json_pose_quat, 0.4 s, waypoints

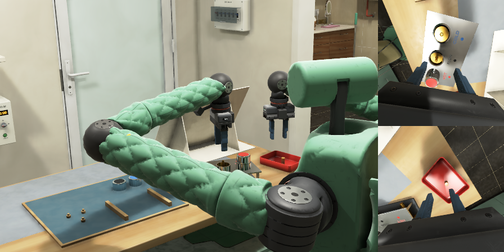R 450 -520 121, 0 0 -100, -71 -71 0, 40. L 536 -234 157, -1 0 -100, 73 -68 0, 66. Camera -335 1214 737, 55 -79 -29, -83 -56 -3
{"right": {"position": [0.450, -0.520, 0.121], "rotation": [0.000, -0.924, 0.383, 0.000], "gripper": 0.040}, "left": {"position": [0.536, -0.234, 0.157], "rotation": [0.000, -0.916, -0.401, 0.004], "gripper": 0.066}}

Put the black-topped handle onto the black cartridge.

{"left": {"position": [0.663, -0.139, 0.153], "rotation": [0.001, -0.916, -0.401, 0.002]}}
